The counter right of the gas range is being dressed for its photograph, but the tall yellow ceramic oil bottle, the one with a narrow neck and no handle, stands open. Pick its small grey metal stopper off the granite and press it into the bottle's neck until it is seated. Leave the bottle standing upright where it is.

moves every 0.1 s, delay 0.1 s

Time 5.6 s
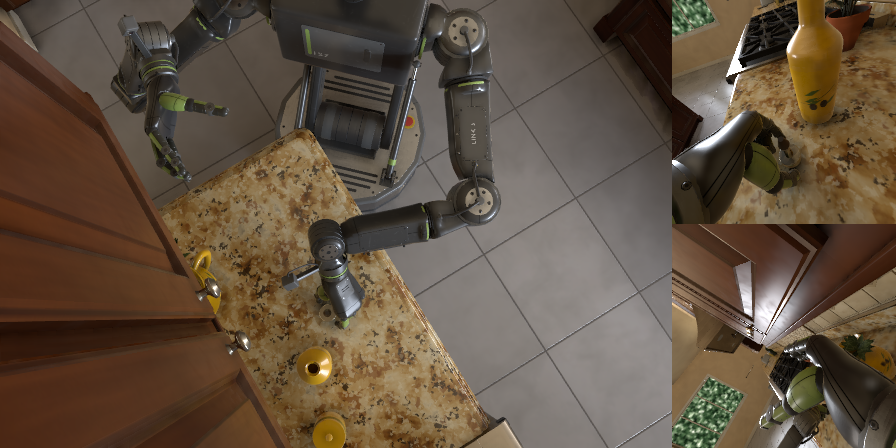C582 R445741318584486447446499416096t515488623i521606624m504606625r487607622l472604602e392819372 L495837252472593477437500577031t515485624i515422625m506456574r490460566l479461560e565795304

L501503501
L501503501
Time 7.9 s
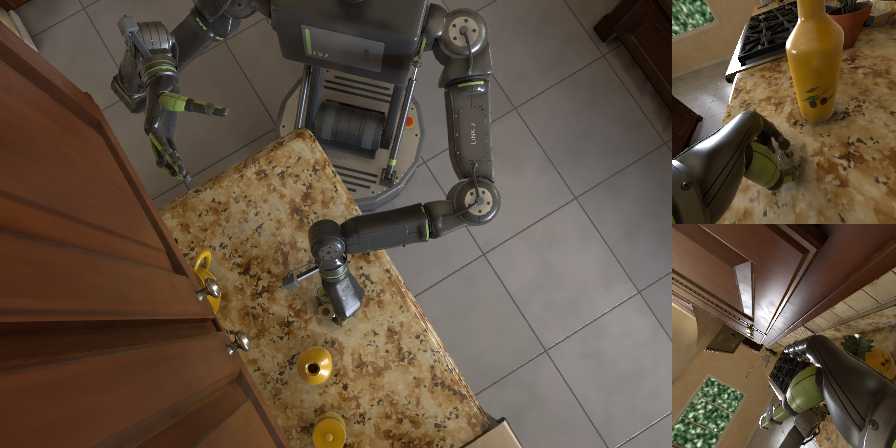C582 R445741318584486447446499416096t515488623i521606624m504606625r487607622l472604602e392819372 L495839252472593477437500577020t516479624i515432625m506456571r490460563l479461557e566795304

Lm500500497r500499498
hold
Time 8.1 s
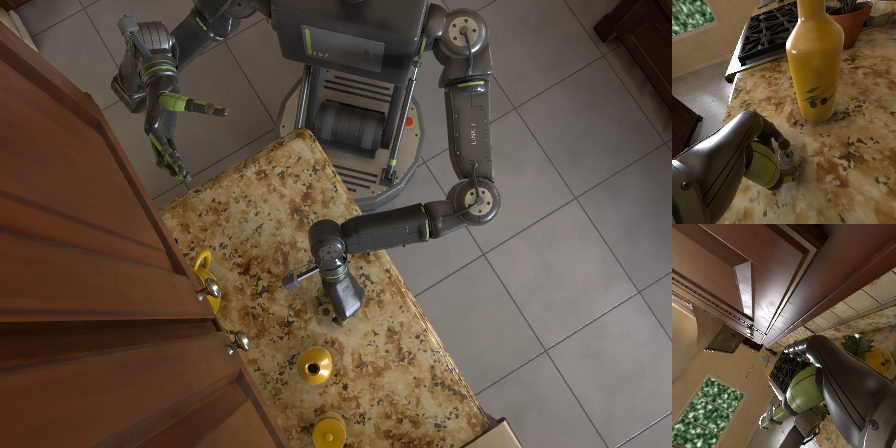C582 R445741318584486447446499416096t515488623i521606624m504606625r487607622l472604602e392819372 L495838252472593477437500577020t516479624i515432625m506456569r490460561l479461555e566795304

L501496501
L501492501
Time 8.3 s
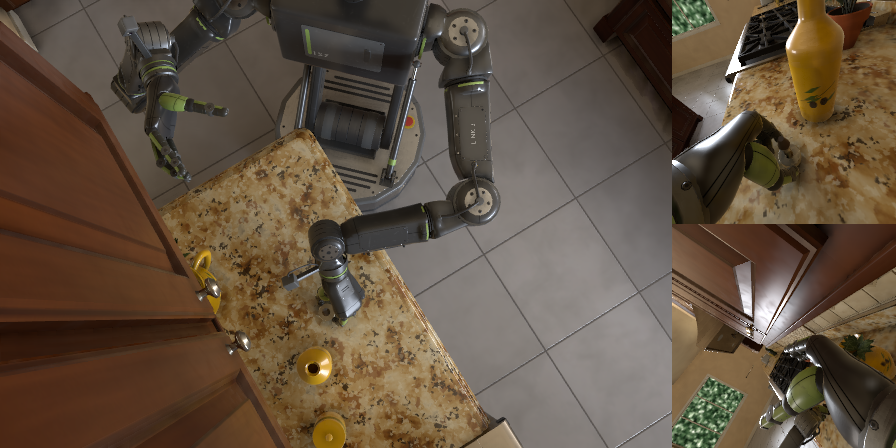C582 R445741318584486447446499416096t515488623i521606624m504606625r487607622l472604602e392819372 L495838252472593477436500577020t515479624i515432625m506456568r490459561l478460555e566795304

L501483500
L501474500500501500500
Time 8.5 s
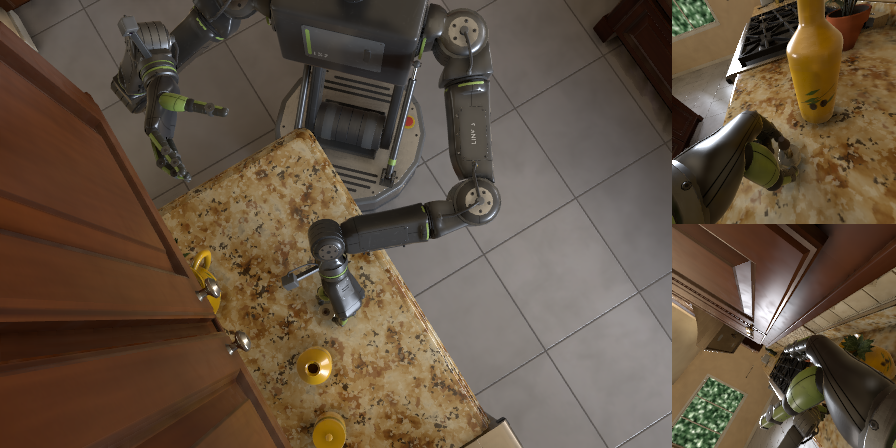C582 R445741318584486447446499416096t515488623i521606624m504606625r487607622l472604602e392819372 L495837252472593477437500577020t515479624i515432625m506456568r490459561l478460555e566795304

L501463501500503501500
L502456501500505501500
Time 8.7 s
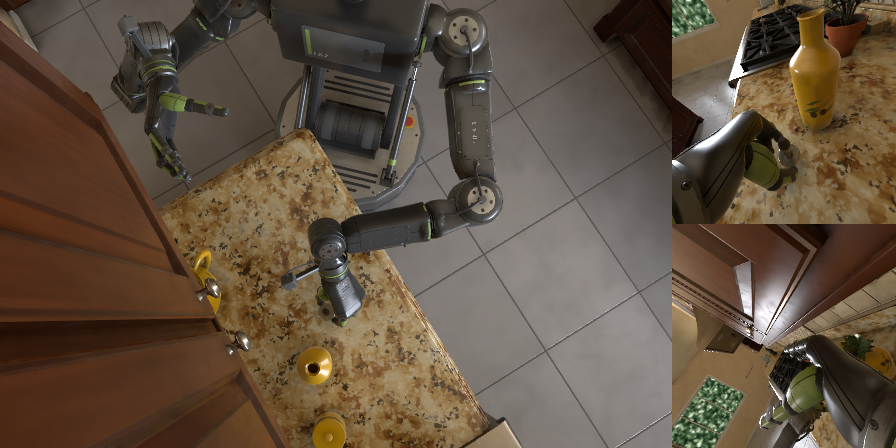C582 R445741318584486447446499416096t515488623i521606624m504606625r487607622l472604602e392819372 L495830252472593478438500578020t515479624i515432625m506456568r490459561l478460555e566792303

L502450500500507500500
L502449498500509500500
